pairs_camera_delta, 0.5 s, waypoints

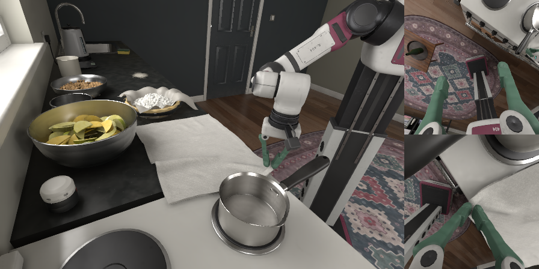R 189 75 581, -6 85 52, -95 -20 22, 3. L 514 -88 224, -5 85 52, -95 -19 23, 100. Camera 398, 5 -85 -52

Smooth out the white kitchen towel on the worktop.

R: position x=-24 y=-65 z=+18 rotation rx=-0.8 ry=+13.3 rz=+7.6 grip=+3 | L: position x=+0 y=+0 z=+0
